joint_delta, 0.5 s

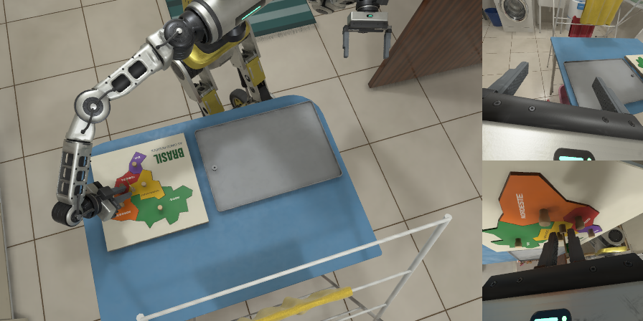R joints 73 91 -109 45 -39 102 32, 205 -600 57, -3 68 -73, -100 -4 -1, 18. L joints 11 36 18 137 -105 79 -12, 414 207 257, 68 -64 -36, -70 -72 -5, 110. Torso joints 354. Base. Camera 652 -581 1219, -23 26 -94, 67 74 4

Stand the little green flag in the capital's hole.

R557532595511379561556500 L500500501500500500500500 B500500500
